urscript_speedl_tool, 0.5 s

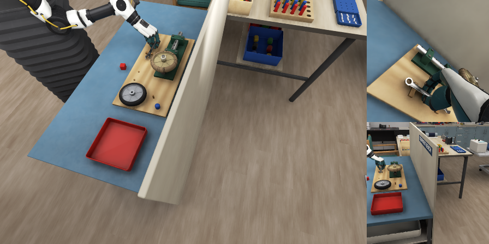R -177 619 788, 4 100 -7, 95 -6 -29, 8, tips 15 35 124, 24 58 125, 6 58 125, -10 43 56, -22 41 51. Base. Camera 647, -2 89 45, 100 2 0

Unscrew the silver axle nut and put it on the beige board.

speedl(in_tool([-0.002, 0.001, 0.000, 0.00, 0.00, 0.00]), a=5)
rq_move(213)
set_thumb([-0.005, -0.045, 0.013])
set_index([0.003, 0.024, 0.006])
set_middle([0.001, 0.025, 0.008])
set_ring([0.000, 0.000, 0.000])
set_little([0.000, 0.000, 0.000])
set_base([0.000, 0.000, 0.000])
